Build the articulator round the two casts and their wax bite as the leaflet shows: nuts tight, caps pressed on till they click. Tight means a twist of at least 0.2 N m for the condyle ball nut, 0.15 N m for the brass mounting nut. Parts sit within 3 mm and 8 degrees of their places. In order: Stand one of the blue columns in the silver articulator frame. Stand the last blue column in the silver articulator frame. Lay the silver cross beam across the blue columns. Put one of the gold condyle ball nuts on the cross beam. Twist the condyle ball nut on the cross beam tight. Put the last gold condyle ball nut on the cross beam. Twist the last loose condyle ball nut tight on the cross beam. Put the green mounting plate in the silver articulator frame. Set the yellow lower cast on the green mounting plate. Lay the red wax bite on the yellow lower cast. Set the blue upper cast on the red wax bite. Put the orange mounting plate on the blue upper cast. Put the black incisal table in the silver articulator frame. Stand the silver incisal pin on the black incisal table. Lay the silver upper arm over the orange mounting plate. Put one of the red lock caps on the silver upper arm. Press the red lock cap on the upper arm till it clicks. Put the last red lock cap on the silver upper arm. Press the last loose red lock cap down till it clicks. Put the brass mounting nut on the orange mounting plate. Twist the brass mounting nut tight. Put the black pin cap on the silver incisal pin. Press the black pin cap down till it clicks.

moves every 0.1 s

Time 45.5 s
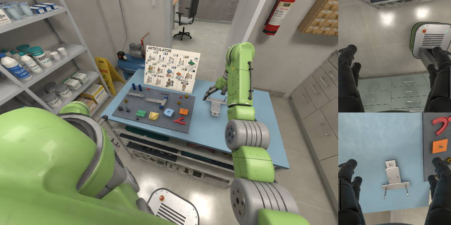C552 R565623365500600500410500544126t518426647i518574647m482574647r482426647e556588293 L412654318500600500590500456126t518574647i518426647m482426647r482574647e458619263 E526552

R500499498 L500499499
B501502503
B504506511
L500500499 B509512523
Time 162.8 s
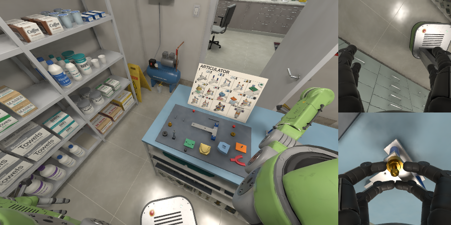C551 R658657343503600494587500549024t519481631i518521630m482507630r482492631e598609297 L376655252500600500599500517126t518574647i518426647m482426647r482574647e445620233 E490550

Rt500493500i500507500m500511500r500489500
Rt500490500i500510500m500517500r500483500
R499499499t500494500i500508501
Rt500499500i500503501
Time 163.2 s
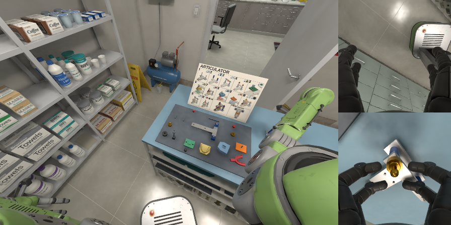C551 R657657343503600494587500549040t519473631i518529630m482522630r482478631e598609297 L376655252500600500599500517126t518574647i518426647m482426647r482574647e445620233 E490550

Ri500498500
Ri500496500
Ri500496500
hold
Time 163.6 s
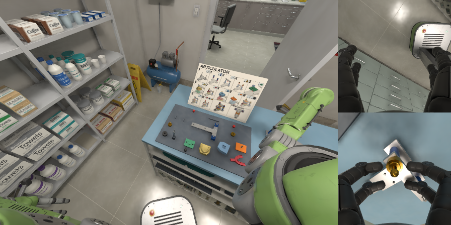C551 R657657343503600494587500549035t519475631i518526630m482525630r482475631e598609297 L376655252500600500599500517126t518574647i518426647m482426647r482574647e445620233 E490550

R500499500500492500500
R502499502500474500500
R504498503500460500500
R504498504501455500500
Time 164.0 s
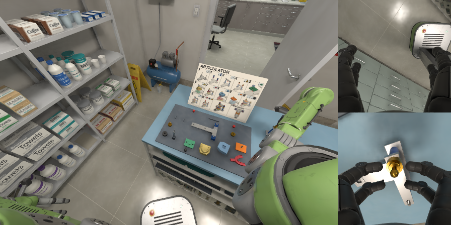C551 R659657344505600495559501581034t519475631i518525631m482525630r482475631e598609297 L376655252500600500599500517126t518574647i518426647m482426647r482574647e445620233 E490550

R502499504501455500500
R501499505500455500500
R500499506500455500500
R500498506501455500500
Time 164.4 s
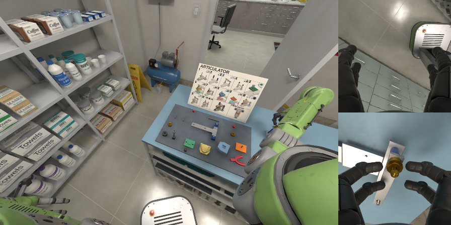C551 R660657347506600500495500600034t519475631i518525631m482525630r482475631e598608297 L376655252500600500599500517126t518574647i518426647m482426647r482574647e445620233 E490550

R499499504501463500500t500505500i500495500m500495500r500505500
R499499502500481500500
R499499500500495500500i500495500r500505500
R499498499t500503500i500495500m500495500r500505500
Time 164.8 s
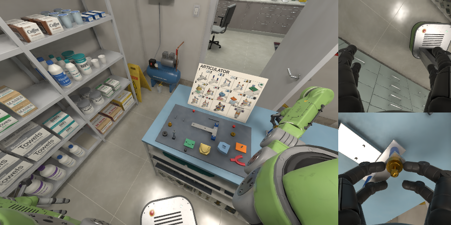C551 R660657348506600502470500595025t519479631i518520631m482520630r482480631e599607297 L376655252500600500599500517126t518574647i518426647m482426647r482574647e445620233 E490550

Ri500495500m500495500r500505500
Rt500503500i500500499r500505500
R499499498t500503499i500501499m500495500r500505500
Rt500499499m500495500r500505500
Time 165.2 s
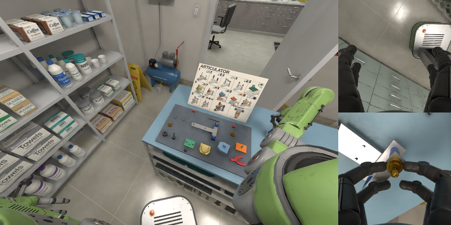C551 R660657348506600502470500596023t519482631i518521631m482515630r482486631e599607297 L376655251500600500599500517126t518574647i518426647m482426647r482574647e445620233 E490550

Rr500505500
Rm500495500r500505500
Rm500495500r500505500
Rm500495500r500505500
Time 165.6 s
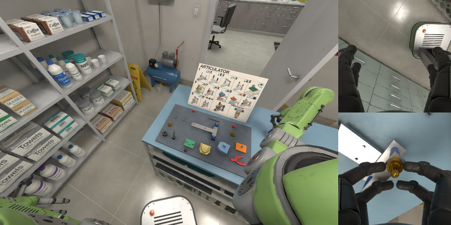C551 R660657348506600502470500596025t519480630i518521630m482509630r482491631e598607297 L376655251500600500599500517126t518574647i518426647m482426647r482574647e445620233 E490550

Rm500495500r500505500
R499499499500501500500t500503500i500498499m500498499r500502499
R499499497500511500500t500511496i500486494m500488492r500512492
R500498495500524499500t500518491i500476486m500479483r500521483
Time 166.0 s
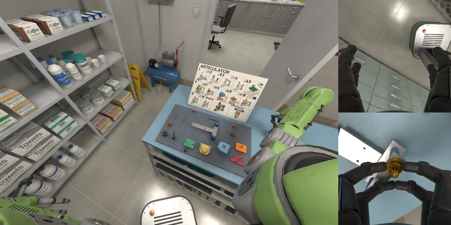C551 R660657348506600501482500598021t519482630i518519630m482506629r482495630e598608297 L376655251500600500599500517126t518574647i518426647m482426647r482574647e445620233 E490550

R500498494500531499500t500520488i500472482m500475479r500525479
R500498494500531500500m500476481
R500498495500521500500t499519488i500472482r500525480
R501498497500509500500t498519488
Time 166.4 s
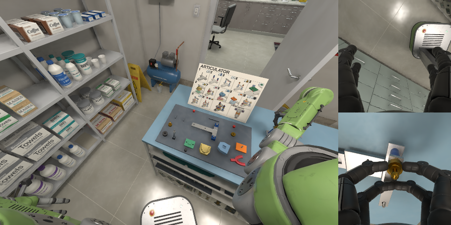C551 R660657346506600498518500598019t520484630i518519630m482505629r482495629e599608297 L376655251500600500599500517126t518574647i518426647m482426647r482574647e445620233 E490550

hold
hold
hold
hold
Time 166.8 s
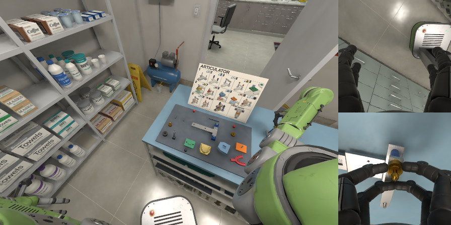C551 R660657346506600498519500598019t517484631i518518630m482506629r482495629e599608297 L376655251500600500599500517126t518574647i518426647m482426647r482574647e445620233 E490550

Rt501513493i500482491m500484490r500516489
Rt500502499i500496499m500496499r500503499
Rt500499500i500501500m500501500r500499500
Rt500498500
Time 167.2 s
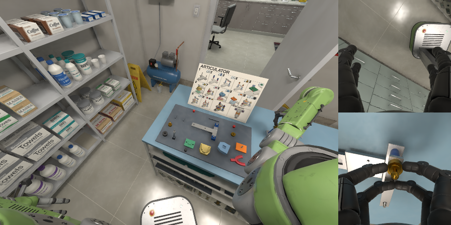C551 R660656346506600498519500598021t517482631i518520630m482507630r482494630e599608297 L376655251500600500599500517126t518574647i518426647m482426647r482574647e445620233 E490550

Rt500498499i500502499m500502499r500499499
Rt500497499i500502499m500502499r500498499
Rt500493500i500507500m500510500r500490500
Rt501492500i500511500m500516501r500483500
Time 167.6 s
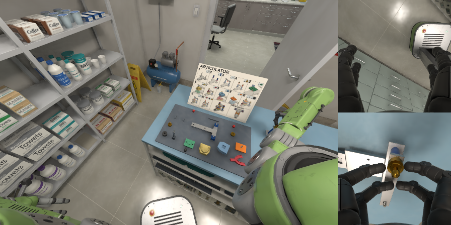C551 R660657346506600498518500598030t517478631i518524630m482512629r482489630e598608297 L376655251500600500599500517126t518574647i518426647m482426647r482574647e445620233 E490550

Rt501495501i500508501r500484501
Rt501499500i500503501m500510501
Ri500498501
Ri500496500
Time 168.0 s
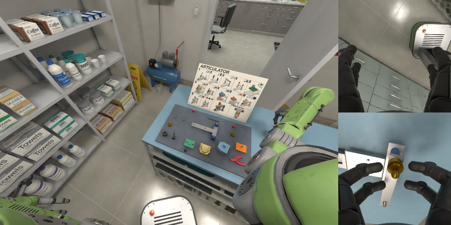C551 R660657346506600499518500598038t518475631i518529631m482524630r482476630e599608297 L376655252500600500599500517126t518574647i518426647m482426647r482574647e445620233 E490550

Ri500496500
hold
R499499500500495500500i500498500
R500499502500483500500
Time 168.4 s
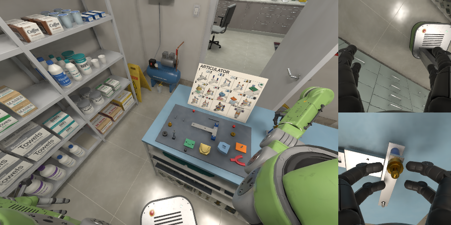C551 R660657347506600499512500599035t518475631i518525631m482525630r482475630e599608297 L376655252500600500599500517126t518574647i518426647m482426647r482574647e445620233 E490550

R500499504501472500500
R500498504501468500500
R499499503500473500500t500504500i500495500m500496500r500504500
R499499501500485499500t500505500m500495500r500505500
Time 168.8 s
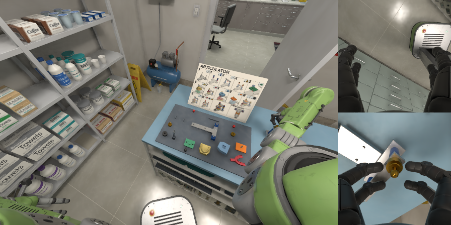C551 R660657349506600502472500596031t518477631i518523631m482523630r482477630e599607298 L376655252500600500599500517126t518574647i518426647m482426647r482574647e445620233 E490550

Ri500495500
Rt500503500i500495500m500495500r500505500
Rt500502500i500495500m500495500r500505500
Rt500502500i500495500m500495500
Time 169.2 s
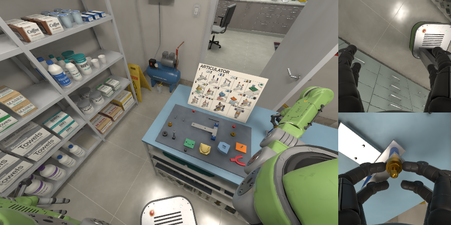C551 R660657349507600502470500595022t518480631i518519631m482517630r482483630e599607297 L376655251500600500599500517126t518574647i518426647m482426647r482574647e445620233 E490550

Rt500498499i500500499m500495500r500505500
Ri500501499m500495500r500505500
R499499498m500495500r500505500
Rt500499500m500495500r500505500
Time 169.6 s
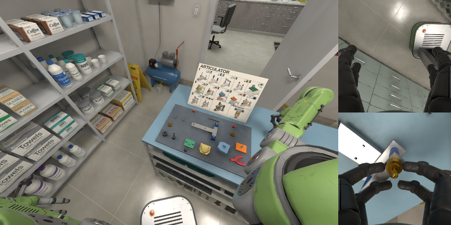C551 R660657349506600502470500595025t518478630i518520631m482512630r482488630e598607297 L376655251500600500599500517126t518574647i518426647m482426647r482574647e445620233 E490550

Rm500495500r500505500
R499498499500501500500m500495500r500505500
R499498497500511500500m500495500r500505500
R500499495500524500500t500504499i500497499m500498499r500502499
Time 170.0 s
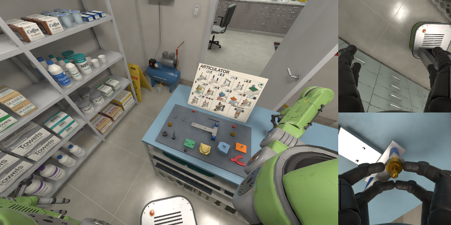C551 R660657348507600501482500598026t518478630i518520631m482507631r482493631e598607297 L376655251500600500599500517126t518574647i518426647m482426647r482574647e445620233 E490550

R500499494500531500500t500513495i500486493m500488492r500512492
R500499494500531500500t500519491i500476486m500479483r500521483
R499499495500521500500t500519489i500472481m500475479r500524479
R499498497500509500500i500474483m500477481r500523481
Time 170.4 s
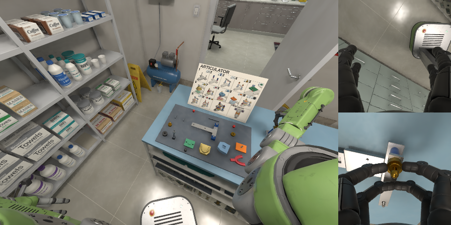C551 R660657346506600498518500598019t517483630i518518630m482505629r482495628e599608297 L376655251500600500599500517126t518574647i518426647m482426647r482574647e445620233 E490550

Rt501515492i500477487m500481487r500519487
Rt501511495i500482492m500486492r500514492
Rt501510495i500484493m500487493r500513493
R498499497500509500500t500512493i500481490m500485490r500515490
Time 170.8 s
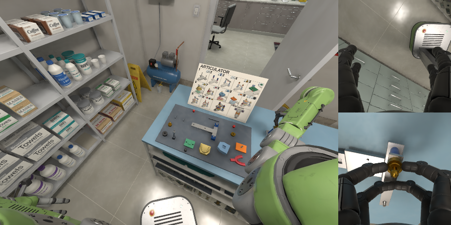C551 R660656346506600498521500598019t518483631i518518631m482505630r482495629e599607297 L376655251500600500599500517126t518574647i518426647m482426647r482574647e445620233 E490550

R498500496500521500500t500509494i500485492m500488492r500512493
R498499495500528500500t501509495m500488493
R497499494500529500500t501511494i500483491m500486491r500514491
R498499496500519500500t501513493i500480489m500483488r500517489
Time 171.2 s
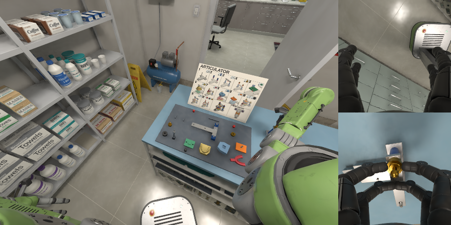C551 R659657345505600496556500583018t519483631i518518630m482505630r482495629e599608297 L376655251500600500599500517126t518574647i518426647m482426647r482574647e445620233 E490550

R499499497500508500500t500515491i500477486m500481485r500519486
R499499498t500517489i500475484m500478483r500522484
Rt499518488i500473482m500476481r500524482
Rt499519487i500471481m500475480r500525480
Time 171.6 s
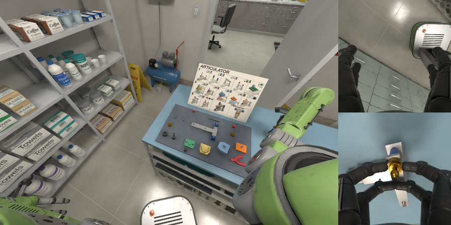C551 R659657344505600496558500581018t518484630i518518630m482505630r482495629e599608297 L376655251500600500599500517126t518574647i518426647m482426647r482574647e445620233 E490550

R498499497500510500500
R497499496500522500500t501518488i500472482m500476480r500523481
R496499495500528500500m500476481
R496499495500529500500t502519487i500471481m500475479r500524480
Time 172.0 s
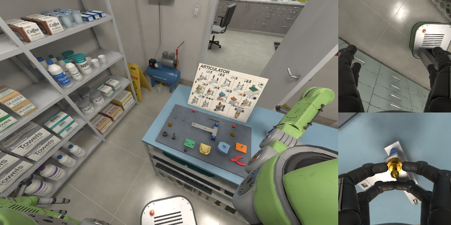C551 R658657343504600495580500559018t518484631i518518631m482505630r482495629e599608297 L376655251500600500599500517126t518574647i518426647m482426647r482574647e445620233 E490550

R497499496500520500500
Ri500471480
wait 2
Rt499512493i500481490m500483489r500516489
Rt500502499i500496499m500496499r500504499
Rt500499500i500500501m500501500r500499500
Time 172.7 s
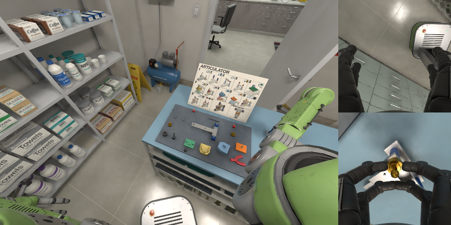C551 R658656343503600494587500550019t519483631i518518631m482505630r482495630e599609297 L376655251500600500599500517126t518574647i518426647m482426647r482574647e445620233 E490550

Rt500498500i500501500
R499500499500501500500t500498500i500502500m500502499r500499499
Rt500497500i500502499m500502499r500498499
Rt500493501i500507499m500510500r500490500
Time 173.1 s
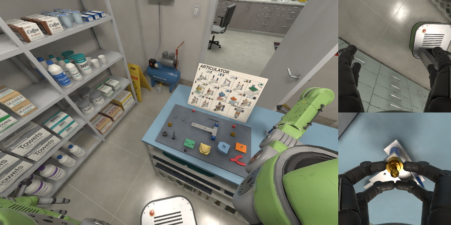C551 R658657343503600494587500549024t520481631i518520631m482508630r482493630e599609297 L376655252500600500599500517126t518574647i518426647m482426647r482574647e445620233 E490550

R499498499t499489501i500511500m500517501r500483501
Ri500507500r500484501
Ri500502500
Rt499501499i500497500
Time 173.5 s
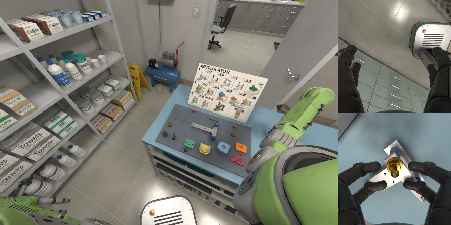C551 R658657343503600494587500549043t519470632i518529631m482523631r482477631e599609297 L376655252500600500599500517126t518574647i518426647m482426647r482574647e445620233 E490550

Rt500505499
Rt500505499i500497500
hold
R498499500
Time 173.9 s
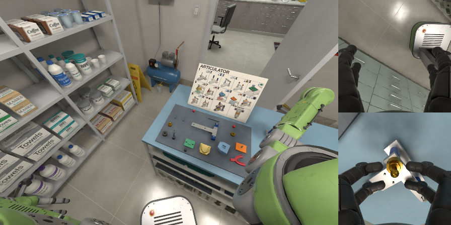C551 R658657343503600494587500549034t519475631i518525631m482525631r482475631e599609297 L376655252500600500599500517126t518574647i518426647m482426647r482574647e445620233 E490550

R496499504502500501500
R495500507504500502500
R495500507504500502500
R495499505504495502500
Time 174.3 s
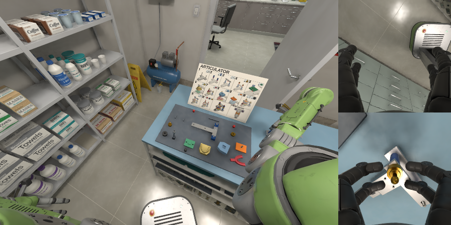C551 R656657346501600498587500549034t519475631i518525631m482525631r482475631e599609297 L376655252500600500599500517126t518574647i518426647m482426647r482574647e445620233 E490550

R497499503502483501500
R499499500501470501500
R499499499501456500500
R499499498500447500500
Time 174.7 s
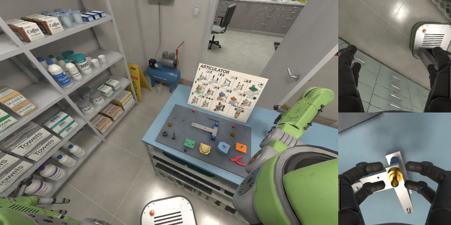C551 R656657347500600500559500581034t519475631i518525631m482525631r482475631e598608297 L376655252500600500599500517126t518574647i518426647m482426647r482574647e445620233 E490550

R499499498500444500500
R499499499500444500500
R499499499500444500500
R499498499501443500500
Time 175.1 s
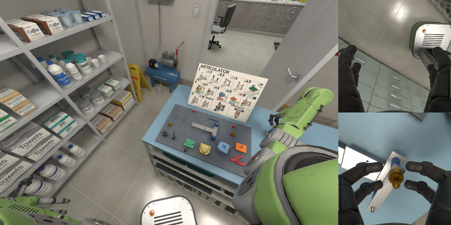C551 R656657347500600500480500598034t519475631i518525631m482525631r482470632e598607297 L376655252500600500599500517126t518574647i518426647m482426647r482574647e445620233 E490550

R500498500501443500500r500506498e500499500
R501499501500443500500r500508498 L500500500
R501499502500443500500m500498499r500510497
R500500502500443500500r500511497
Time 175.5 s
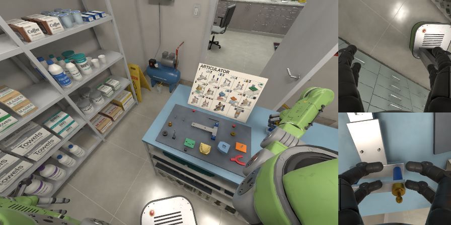C551 R656657347500600500414500550034t519475631i518525631m482525631r482472632e599606298 L376655252500600500599500517126t518574647i518426647m482426647r482574647e445620234 E490550

R500499502500442500500r500509497
R499500500500443500500r500502500
R499498499501444500500r500498501
R496498501501443501500
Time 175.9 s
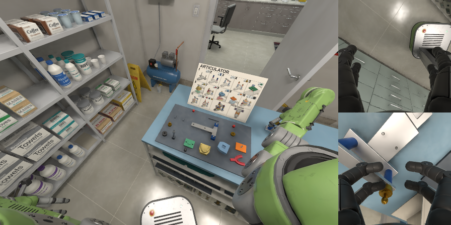C551 R656657347500600500405500469034t519475631i518525631m482525630r482475631e598604297 L376655252500600500599500517126t518574647i518426647m482426647r482574647e445620233 E490550

R496499502500442500500
R496499502500443500500
R495500502500443500500
R497499500500443499500
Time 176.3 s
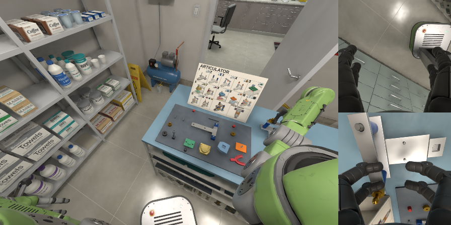C551 R656657347499600500461500408034t519475631i518525631m482525630r482474631e598601297 L376655252500600500599500517126t518574647i518426647m482426647r482574647e444620233 E490550

R497499499501443500500
R497500498501443500500
R497500498500443500500
R496502499499443500500
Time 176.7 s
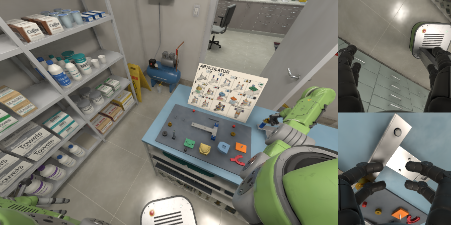C551 R656656347499600500543501410033t519475631i518525631m482525630r482477630e598598297 L376655252500600500599500517126t518574647i518426647m482426647r482574647e445620234 E490550

R497501501500443500500
R499500500500447500500r500499500
R498502498500457500500r500499500
R497502497500470500500t500503501i500495500m500496500r500504500
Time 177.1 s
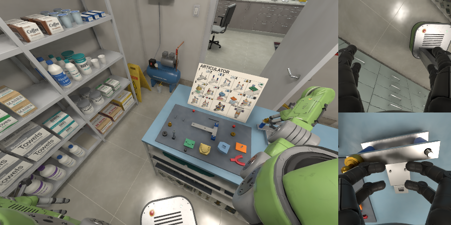C551 R656656347499600500593501464030t519479629i518525631m482525630r482476630e598595296 L376655252500600500599500517126t518574647i518426647m482426647r482574647e445620233 E490550

R496500499500485500500t500502501m500495500r500505500
Ri500495500
R499499500t500502500i500495500m500495500r500505500
Rt500502500i500495500m500495500r500505500
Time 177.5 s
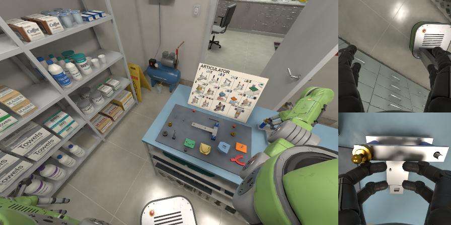C551 R656657347499600500597501477022t519481630i518520631m482520630r482481630e598594296 L376655252500600500599500517126t518574647i518426647m482426647r482574647e445620233 E490550

Ri500495500m500495500r500505500
Rt500503500i500495500m500495500r500505500
Rt500503500i500495500m500495500r500505500
Rt500503500i500495500m500495500r500505500
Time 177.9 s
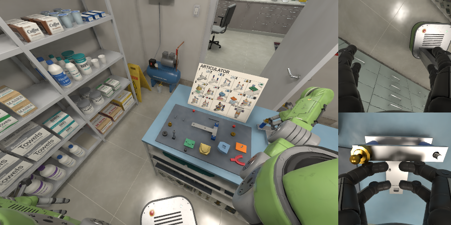C551 R656657347499600500597501476014t519484630i518514631m482514630r482486630e598594297 L376655252500600500599500517126t518574647i518426647m482426647r482574647e445620233 E490550

Rt500504500i500495500m500495500r500505500
Rt500504500i500495500m500495500r500505500
Rt500504500i500495500m500495500r500505500
Rt500504500i500495500m500495500r500505500
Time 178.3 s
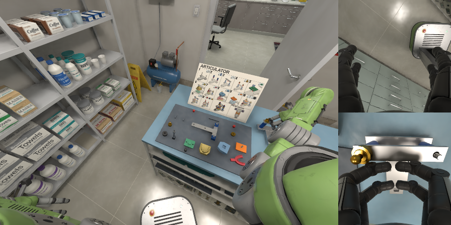C551 R656657347499600500597501476004t519488631i518508631m482509631r482492631e598594296 L376655252500600500599500517126t518574647i518426647m482426647r482574647e445620233 E490550

Rt500504500i500496500m500495500r500504500
Rt500504500
Rt500505500
Rt500502499i500496498m500496498r500504498
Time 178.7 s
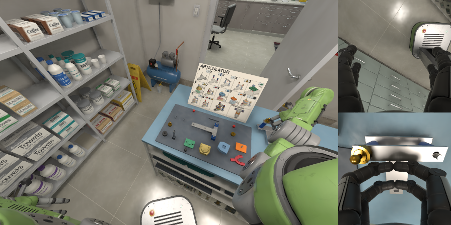C551 R656657347499600500597501476000t519493631i518506632m482506632r482493632e598594296 L376655252500600500599500517126t518574647i518426647m482426647r482574647e445620233 E490550

Rt500509494i500485490m500485490r500516490
Rt500515487i500476480m500475480r500525480
R499499499500504499500t500518485i500473476m500472475r500528475
R499499499500516499500m500472476r500528476
R499498499500530500500
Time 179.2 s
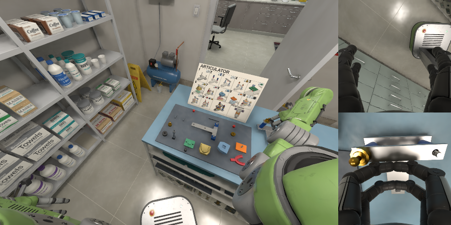C551 R656657347500600500594500466000t519494630i518504631m482505630r482495630e597595296 L376655252500600500599500517126t518574647i518426647m482426647r482574647e445620233 E490550

R499498498500544500500m500473477r500527477
R499499499500553500500
R500500499500556500500
R500499499500556500500
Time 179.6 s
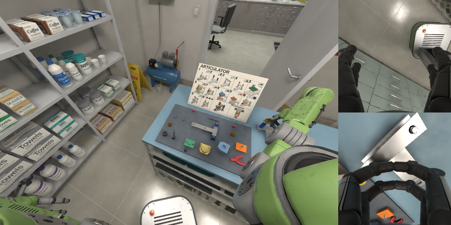C551 R656657347499600500547500412000t519494630i518504631m482505630r482495630e598599297 L376655252500600500599500517126t518574647i518426647m482426647r482574647e445620233 E490550

R499499498500556500500
R498498499499556500500
R499499499499556500500
R499499499500556499500
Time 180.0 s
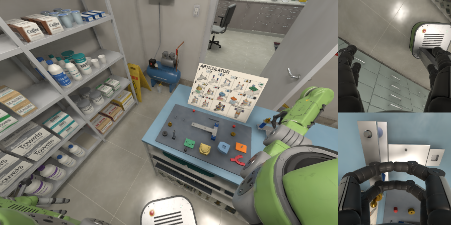C551 R656657347499600500466499406000t519494630i518504631m482505630r482495630e598602297 L376655252500600500599500517126t518574647i518426647m482426647r482574647e445620233 E490550

R499499499500556500500
R499499499500556500500
R500498499500556500500
R499499498500556500500
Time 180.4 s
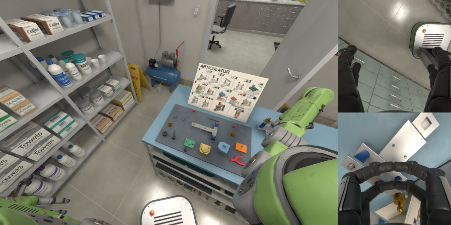C551 R656657347500600500407500463000t519494630i518504631m482505630r482495630e598605297 L376655252500600500599500517126t518574647i518426647m482426647r482574647e445620233 E490550

R499499499499557500500
R499499499499556500500
R499498499500556500500
R499499499500556500500
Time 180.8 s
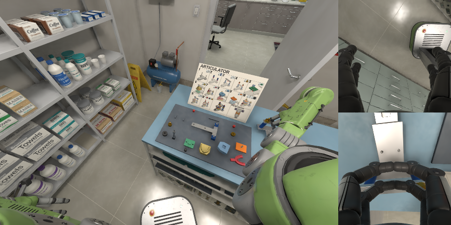C551 R656657347499600500411500545000t519494630i518504631m482505630r482495630e598606297 L376655252500600500599500517126t518574647i518426647m482426647r482574647e445620233 E490550

R500499499500556500500
R499498499500556500500
R499499498500557500500
R499499499500556500500
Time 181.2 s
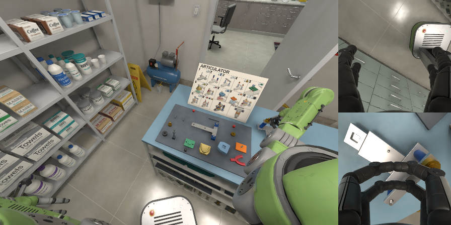C551 R656657347499600500474500597000t519494630i518504631m482505630r482495630e598608297 L376655252500600500599500517126t518574647i518426647m482426647r482574647e445620233 E490550

R499499499500556500500
R499498499500556500500
R499499498499556500500
R500498498500556500500
